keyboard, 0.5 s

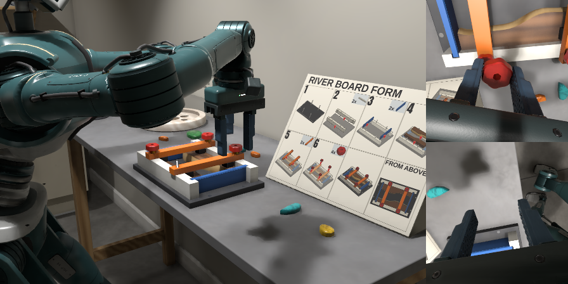R 38 272 859, 0 100 0, -84 0 -54, 51. L 30 314 1159, 0 100 0, -24 0 97, 34. Base. Camera 456, -1 29 96, 100 2 0

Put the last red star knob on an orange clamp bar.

L> a40 s32 q19 x34
